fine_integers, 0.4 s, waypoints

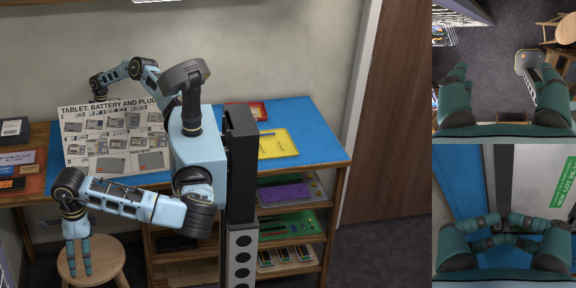R 381 -677 861, 5 0 -100, -3 100 0, 9, tips 19 -12 109, 19 13 109, -19 6 107, -19 -5 107. L 387 409 1190, 0 0 -100, 0 -100 0, 112, tips 19 66 131, 19 -66 131, -19 -66 131, -19 66 131. Base. Camera 207 1409 2227, -13 -80 -59, -99 16 1
38112,-67659,86117,-461,30907,4,884,1855,-1211,10872,1857,1293,10870,-1857,621,10708,-1857,-499,10748,38723,40863,118961,31411,-3,-27,11170,1857,6607,13106,1857,-6614,13101,-1857,-6614,13101,-1857,6608,13104,0,0,0

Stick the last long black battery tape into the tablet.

38187,-67640,85987,-466,30894,-1,0,1856,-631,10452,1857,384,10266,-1857,27,10309,-1857,73,10299,38733,40854,118958,31411,-2,-14,11170,1857,6607,13106,1857,-6614,13101,-1857,-6614,13101,-1857,6609,13104,15,-18,-2
